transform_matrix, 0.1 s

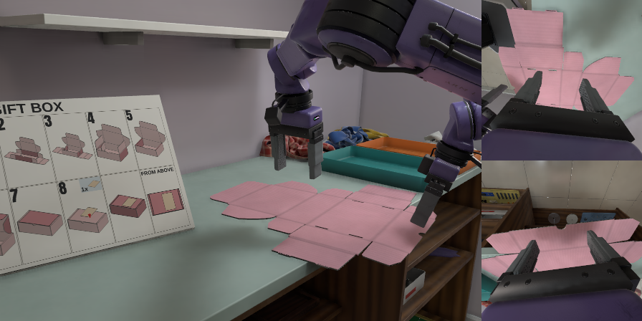R 365 -60 845, 29 8 -95, -22 98 2, 94. L 550 142 943, 1 -18 -98, 100 0 1, 73. Base. Camera 51 878 1166, 64 -73 -23, -75 -67 2
right matrix: -0.932 -0.221 0.288 0.365 -0.206 0.975 0.082 -0.060 -0.299 0.016 -0.954 0.845; gripper: 0.094
left matrix: -0.001 1.000 0.013 0.550 0.983 0.003 -0.185 0.142 -0.185 0.013 -0.983 0.943; gripper: 0.073
base: 0.000 0.000 0.000

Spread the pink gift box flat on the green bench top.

right matrix: -0.926 -0.162 0.340 0.339 -0.149 0.987 0.065 -0.056 -0.346 0.009 -0.938 0.834
left matrix: -0.021 1.000 0.017 0.533 0.982 0.024 -0.185 0.159 -0.185 0.013 -0.983 0.961; gripper: 0.078
